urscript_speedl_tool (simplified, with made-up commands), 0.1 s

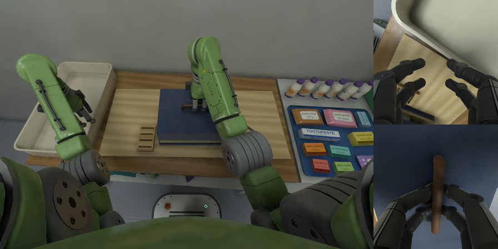R 45 590 397, -2 100 -9, 8 -8 -99, 0, tips 18 -4 147, 18 8 147, -18 6 146, -18 -6 146. L -399 585 342, 0 100 0, -50 0 87, 32, tips 18 24 146, 18 -24 146, -18 -24 147, -18 24 146. Base. Head 0 62. Camera 746, 0 88 47, 100 0 0

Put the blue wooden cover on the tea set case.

right: speedl(in_tool([0.003, -0.008, 0.047, 0.00, 0.00, 0.00]), a=5)
right: rq_move(255)
right: set_thumb([0.000, 0.000, 0.000])
right: set_index([0.000, 0.000, 0.000])
right: set_middle([0.000, 0.000, 0.000])
right: set_ring([0.000, 0.000, 0.000])
left: speedl(in_tool([0.000, 0.000, 0.000, 0.00, 0.00, 0.00]), a=5)
left: rq_move(191)
left: set_thumb([0.000, 0.000, 0.000])
left: set_index([0.000, 0.000, 0.000])
left: set_middle([0.000, 0.000, 0.000])
left: set_ring([0.000, 0.000, 0.000])
set_base([0.000, 0.000, 0.00])
set_head([0.00, 0.00])
